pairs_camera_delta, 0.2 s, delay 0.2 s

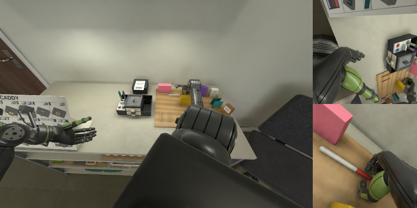R 220 -64 901, 0 68 73, 3 -73 68, 13, tips 17 27 106, 18 66 107, 6 43 74, -10 40 66, -21 39 59. L -300 97 508, 83 -25 49, 28 -59 -76, 96, tips 15 12 123, 21 -106 124, 4 -106 125, -13 -107 122, -28 -104 102. Base. Head -58 47. Camera 621, 0 -68 -73

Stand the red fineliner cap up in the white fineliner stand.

R: position x=+0 y=+1 z=+1 rotation rx=-0.1 ry=+0.0 rz=+0.0 grip=-8 thumb thumb_x=+1 thumb_y=+5 thumb_z=+0 index index_x=+1 index_y=-8 index_z=+0 middle middle_x=+0 middle_y=+1 middle_z=+1 ring ring_x=+0 ring_y=+0 ring_z=+0 little little_x=+0 little_y=+0 little_z=+0 | L: position x=+0 y=+0 z=+0 thumb thumb_x=+0 thumb_y=+0 thumb_z=+0 index index_x=+0 index_y=+0 index_z=+0 middle middle_x=+0 middle_y=+0 middle_z=+0 | base forward=+0 left=+0 turn_left=+0.0
